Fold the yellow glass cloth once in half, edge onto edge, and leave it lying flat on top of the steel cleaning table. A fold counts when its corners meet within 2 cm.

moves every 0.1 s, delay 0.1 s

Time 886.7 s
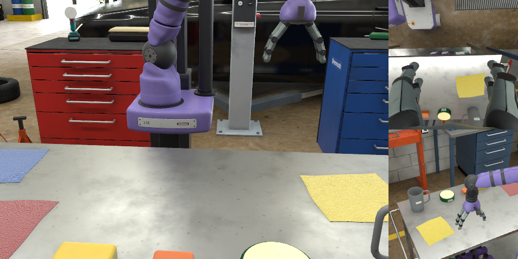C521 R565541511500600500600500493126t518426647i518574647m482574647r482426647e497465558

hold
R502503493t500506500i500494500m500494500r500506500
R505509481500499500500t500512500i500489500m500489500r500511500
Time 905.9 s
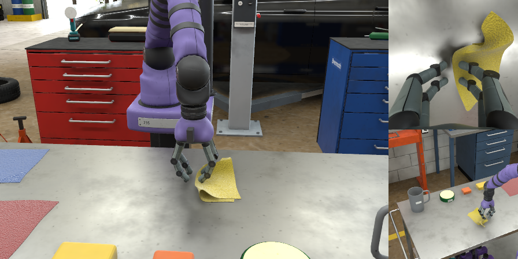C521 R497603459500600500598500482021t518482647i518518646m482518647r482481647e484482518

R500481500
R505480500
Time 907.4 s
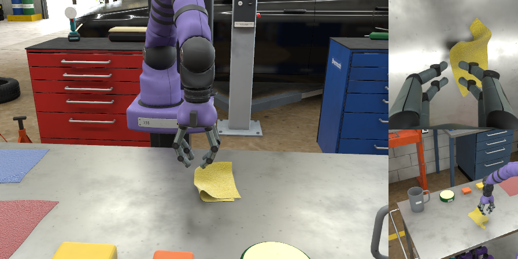C521 R499594459500600500598500482020t518482646i518518646m482518647r482481647e485478522

R496500501499500493500t500493500i500507500m500506500r500494499
R491501502498500487500t500492500i500508500m500508500r500493499
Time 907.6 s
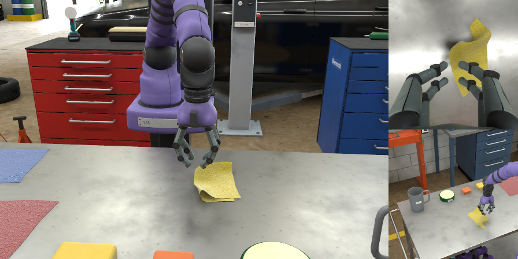C521 R499594459502600500598498482021t518481646i518518646m482519647r482481647e482478522

R487500502497500485500r500493500
R488500502497500484500
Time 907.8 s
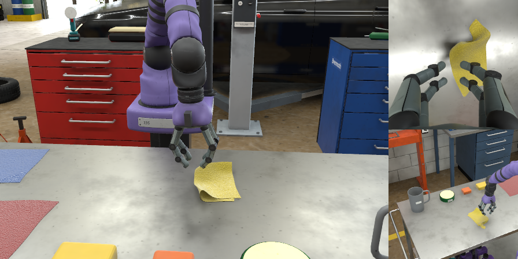C521 R497594459513599498598487482032t518476646i518524646m482524647r482477646e475476522

R489501502497500484500
R489501502497500484500
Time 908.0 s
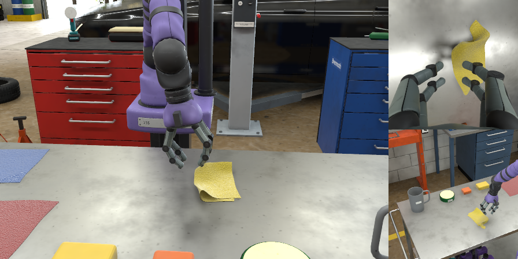C521 R495594460525597496595475482036t518474646i518526646m482526647r482474647e467476522

R489500502497500484500
R489501502497500484500
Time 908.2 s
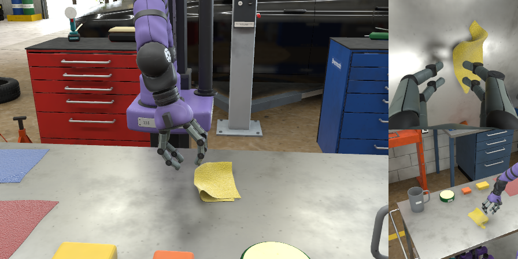C521 R493594460536593494592464483036t518474646i518526646m482526647r482474647e458477522

R489502503497500484500
R489501502497500484500
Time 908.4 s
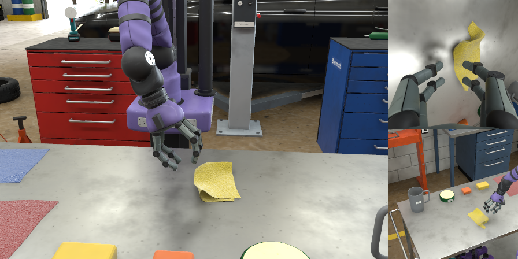C521 R491594460547588492586452484036t518474646i518526646m482526647r482474647e450478521

R489501502497500485500
R489501502497500485500
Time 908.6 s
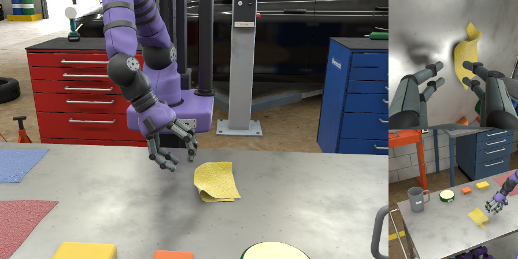C521 R488594461557582490580442485036t518474646i518526646m482526647r482474647e441481521

R489502502497500484500
R490502502497500485500
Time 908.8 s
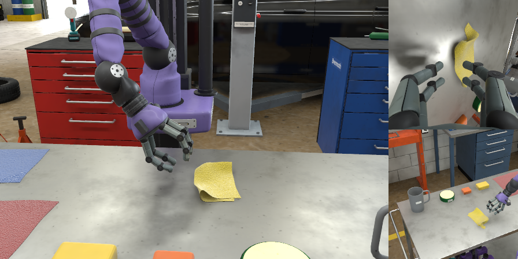C521 R486594461566574488573433486036t518474646i518526646m482526647r482474647e432485521

R494501501498500491500e481511499
hold
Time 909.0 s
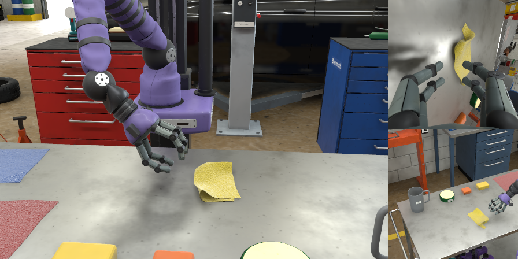C521 R485595461572568487567427488036t518474646i518526646m482526647r482474647e429487521

hold
hold
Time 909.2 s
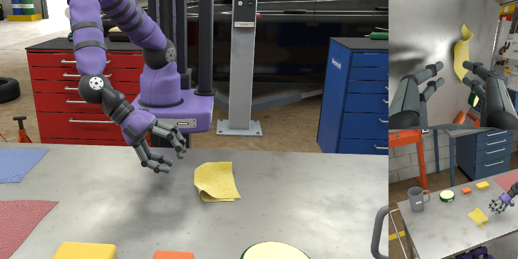C521 R485595461574566486565425488036t518474646i518526646m482526647r482474647e428488521

R506497497501498506500t500496501i500503500m500503500r500497500
R514495493502496513500t500494501i500506500m500506500r500494500
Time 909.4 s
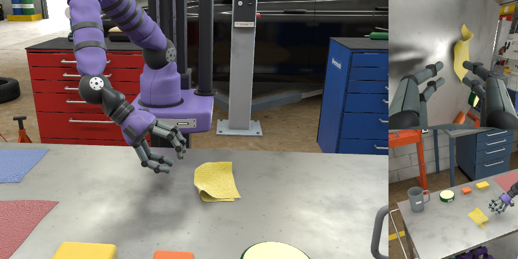C521 R485595461573567487566426488036t518474646i518526646m482526647r482474647e430486520

R519493492502496517500
R517493492502496517500t500497500
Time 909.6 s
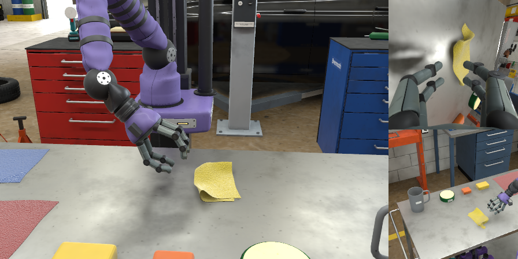C521 R488594460565575491574434489044t518470647i518529647m482530647r482471647e440483520

R517494491502496517500
R518495491502496517500
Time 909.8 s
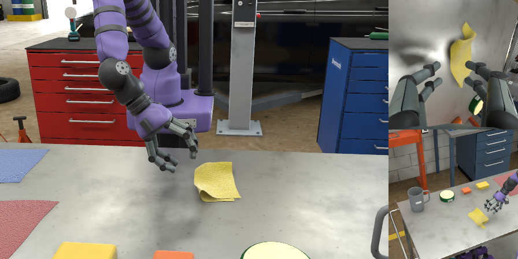C521 R492592458555583493583444491047t518468647i518532647m482532647r482468647e450480519

R518496492502496517500
R518497492502496517500
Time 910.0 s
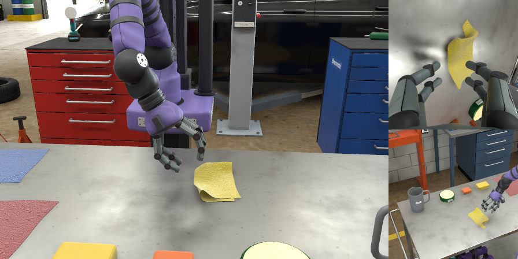C521 R495592456544590496589456493048t518468647i518532646m482532647r482468647e459479519

R520499491501496517500
R523501491500496517500
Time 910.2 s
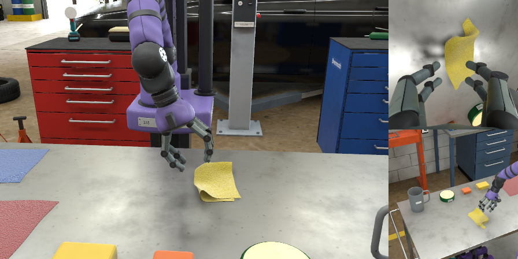C521 R499591454532595499594468495048t518468647i518532646m482532647r482468647e468479518

R523504491500496517500
R521506491500496517500
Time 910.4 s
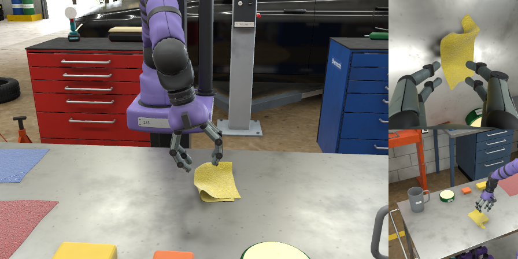C521 R504592452520598499598480499048t518468647i518532646m482532647r482468647e477481516

R518511492500496514500
R514515494500497511500
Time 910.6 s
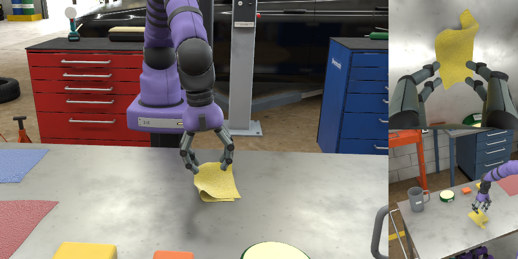C521 R508594450508600500600492502048t518468647i518532646m482532647r482468647e484484515

R505520496500499506500
R498522499
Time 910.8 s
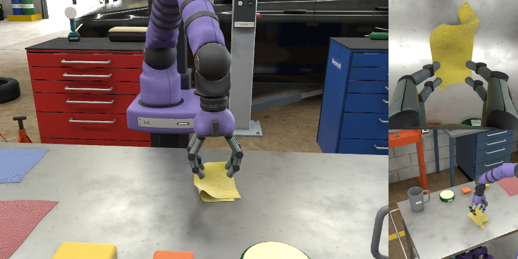C521 R511598449501600500600499504048t518468647i518532646m482532647r482468647e488488513

R493518500
R495512500
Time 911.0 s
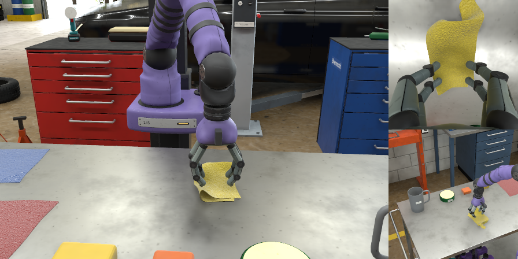C521 R510601449500600500600500503048t518468647i518532646m482532647r482468647e488489512

R498506500
hold
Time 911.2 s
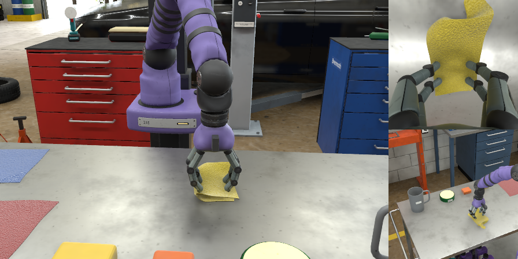C521 R509604449500600500600500504048t518468647i518532646m482532646r482468647e488490510

hold
hold
R492502495
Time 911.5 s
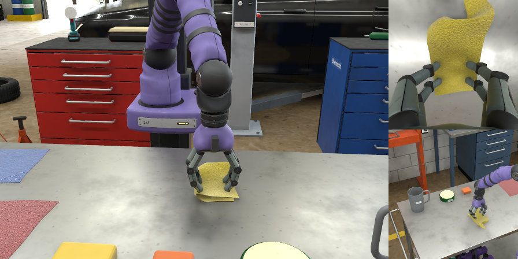C521 R509604449501600500600499504048t518468647i518532646m482532646r482468646e488490510

R486502489r500499500
R481502485
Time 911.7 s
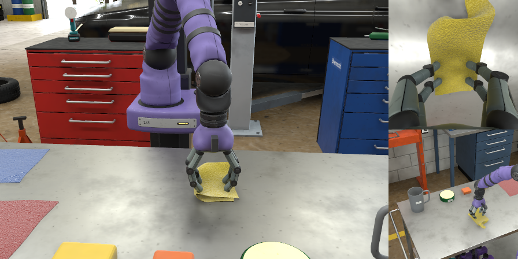C521 R507604447501600500600499503048t518468647i518532646m482532646r482469646e486490509

R480502484i500500501
R480502485
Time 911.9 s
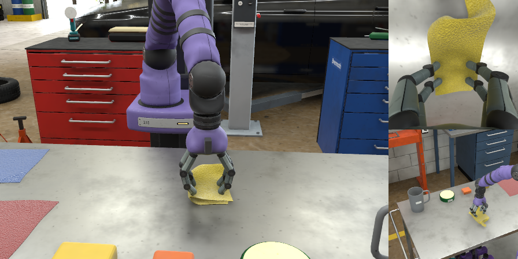C521 R503604443501600500600499503048t518468647i518532646m482532646r482468646e484492507

R483502487500500501500m500499501
R490502492
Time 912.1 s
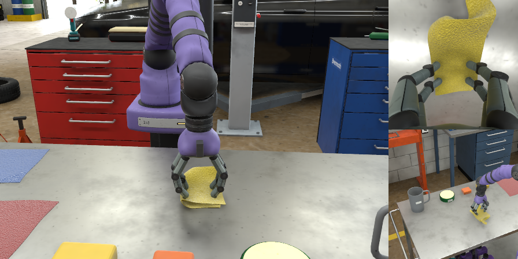C521 R499604440501600500600499503049t518468647i518533647m482532646r482468646e482493506

hold
Ri500499500m500499500
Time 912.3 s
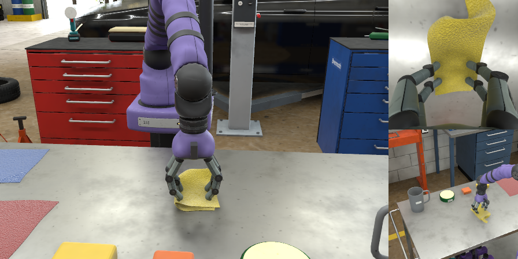C521 R497604439500600500600500504049t518468647i518533647m482532647r482468646e482494505

R499503501
hold
R500502505i500499500
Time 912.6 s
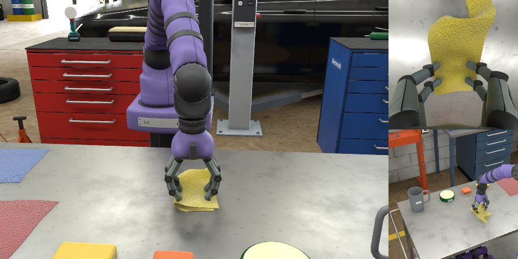C521 R497604439500600500600500504048t518468647i518532647m482532647r482468646e482494505

R501502513
R504502521500501500500e507490511
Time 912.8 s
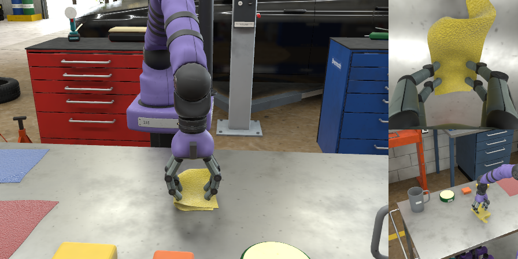C521 R497604441500600500600500503047t518468647i518532646m482531647r482468646e482492507

R506502528500502500500e508487514
R506502532501502501500m500501500
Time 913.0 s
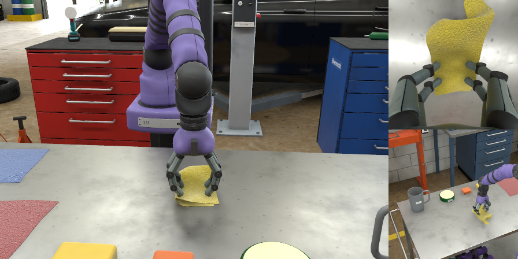C521 R498604447501600499600499502047t518468647i518531646m482531647r482468646e483489510

R506502534
R507502536501502500500r500501500
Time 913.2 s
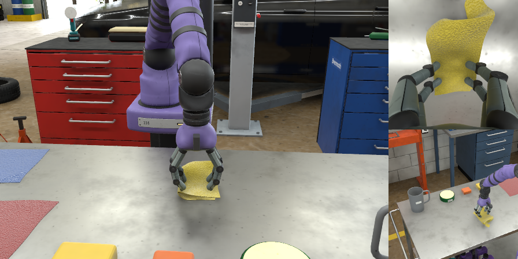C521 R500604454500600500600500501047t518468647i518531646m482531646r482468646e484485514

R507502536i500501501m500502500
R507502536501502501500
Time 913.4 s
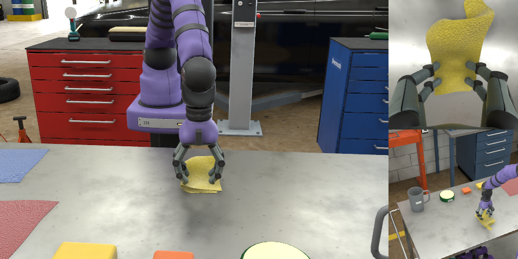C521 R501604461501600499600499499047t518468647i518531646m482531646r482468646e485482518

R507502536
R507502536500502500500i500502501
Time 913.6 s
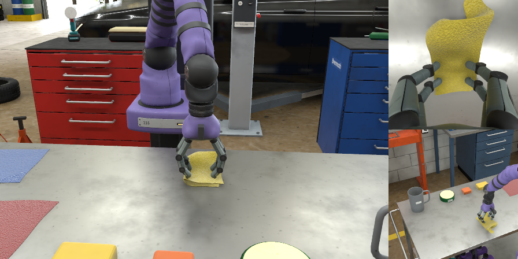C521 R502604469500600500600500498047t518468647i518531646m482532646r482468646e486479522

R507502536500502500500
R507502536501502501500
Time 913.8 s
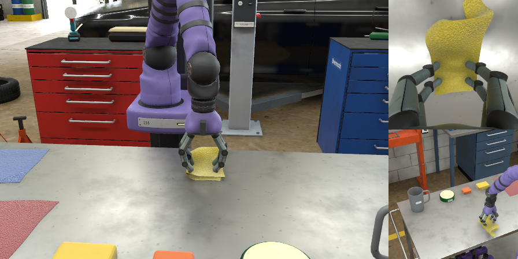C521 R504604476501600499600499496047t518468647i518531647m482532646r482468646e486476526

R507502536m500501501
R506502535501501500500i500503501
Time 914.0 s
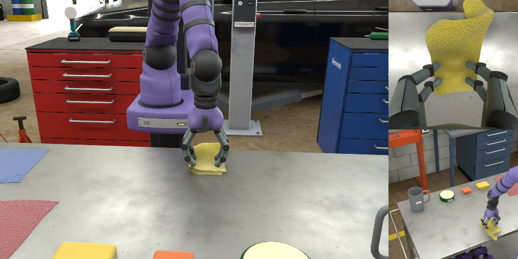C521 R505604484500600500600500495047t518468647i518531647m482532646r482468646e487474530

R506502532500502500500
R505502527
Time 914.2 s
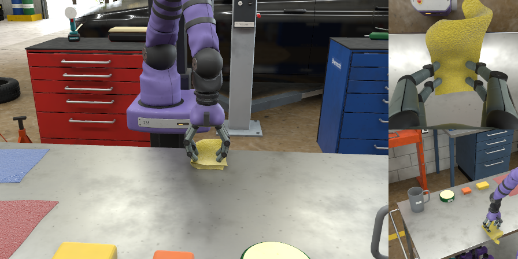C521 R507604491501600499600499494048t518468647i518532647m482533647r482468646e487472533

R504503521501501501500r500499500
R502503513
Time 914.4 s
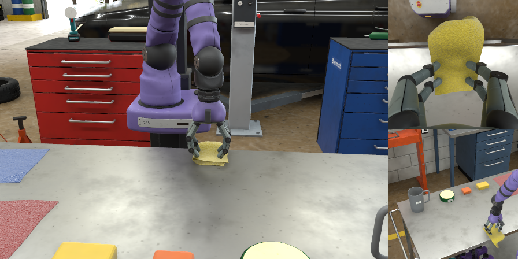C521 R507604495501600499600499493048t518468647i518532647m482533647r482468646e488471535

R501503507
Ri500502500
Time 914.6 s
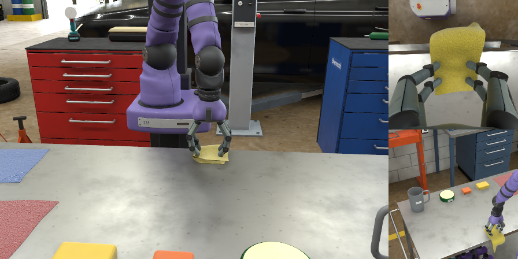C521 R508604496501600499600499493048t518468647i518532647m482533647r482468646e488470536

Rm500499500
hold
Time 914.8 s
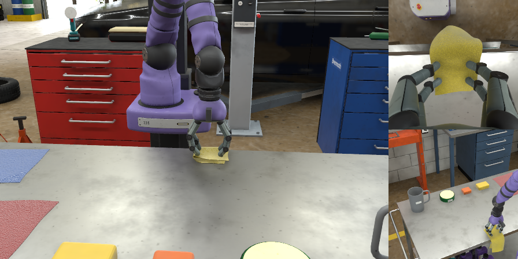C521 R508604496501600499600499493048t518468647i518532646m482532647r482468646e488470536

hold
hold
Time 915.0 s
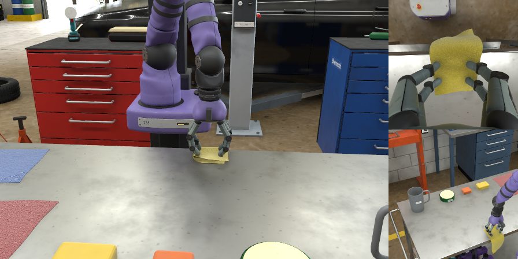C521 R508604496501600499600499493048t518468647i518532646m482532647r482468646e488471536

Rr500500501
hold
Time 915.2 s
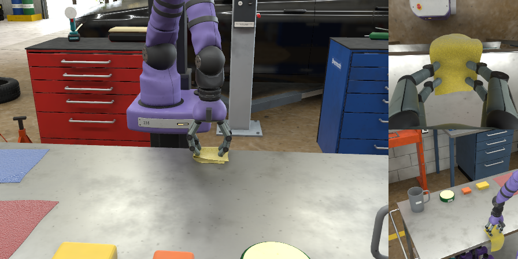C521 R508604496501600499600499493048t518468647i518532646m482532647r482468646e488471536

hold
hold
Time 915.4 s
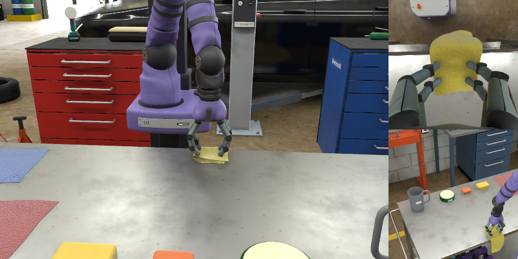C521 R508604496501600499600499493048t518468647i518532646m482532647r482468647e488470536

Ri500501501
hold
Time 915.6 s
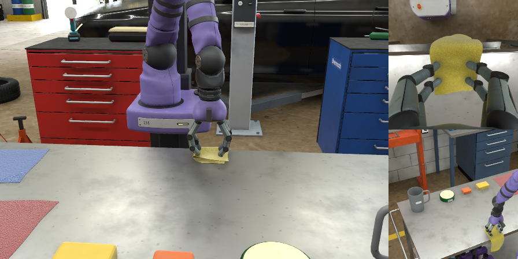C521 R508604496500600499600500493048t518468647i518532646m482532647r482468647e488470536

Rr500501500
hold
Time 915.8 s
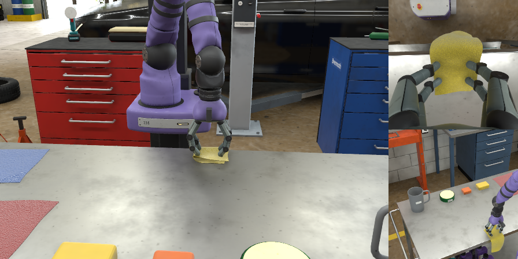C521 R508604496500600499600500493048t518468647i518532646m482532647r482468647e488470536

hold
hold
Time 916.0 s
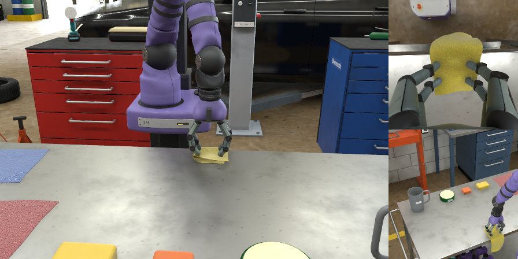C521 R508604496500600499600500493048t518468647i518532646m482532647r482468647e488471536

hold
Ri500501501
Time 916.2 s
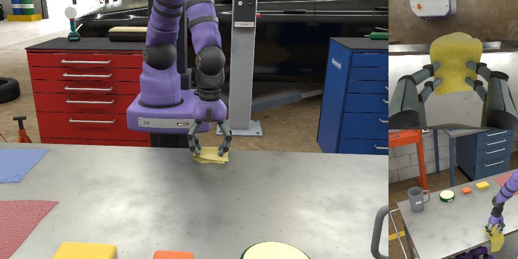C521 R508604496500600499600500493048t518468647i518532646m482532647r482468647e488471536

hold
hold
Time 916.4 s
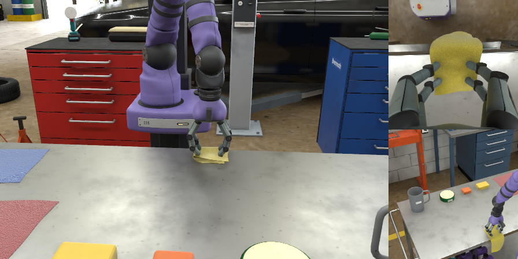C521 R508604496500600499600499493048t518468647i518532647m482532647r482468647e488471536

R499502496
R499502490
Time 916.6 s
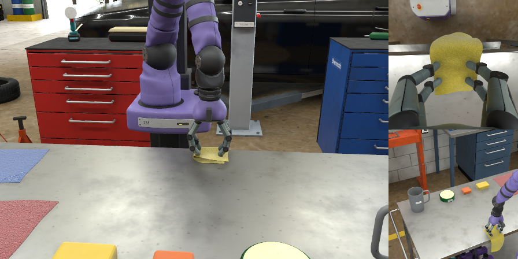C521 R508604496500600500600500493048t518468647i518532647m482532647r482468647e488471536

R500503486
R500503486r500499500
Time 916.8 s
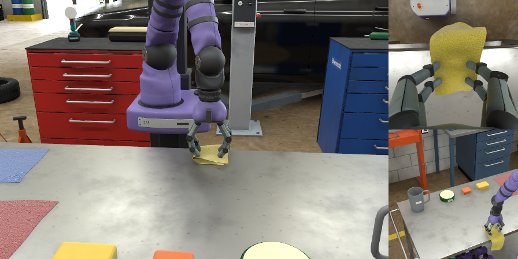C521 R508604493500600500600500493048t518468647i518532647m482532647r482469647e488472534

R500503486
R499503485e505506492
